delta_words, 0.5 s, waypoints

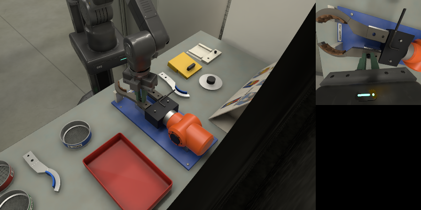R -50 622 566, 0 100 -1, 90 0 -44, 12. Base. Camera 723, 1 76 65, 100 -2 0

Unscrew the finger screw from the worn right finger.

R away 1 ccw 60 tipleft 1 close 4 B500500500
